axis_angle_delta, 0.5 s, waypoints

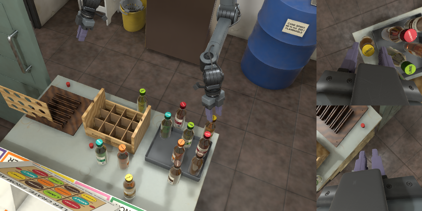R 407 -253 1125, 39 -8 -92, -21 -98 0, 15. L 208 485 1050, 3 34 -94, 100 -9 0, 46. Base. Camera 968 823 2134, -45 -40 -80, -73 68 6

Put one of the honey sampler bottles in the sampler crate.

right position: 0.0 0.0 0.0
left position: 0.0 0.0 -2.9; rotation: 0.52 -0.74 -0.42 0.1; gripper: 4.6
base: 0.0 0.0 0.0
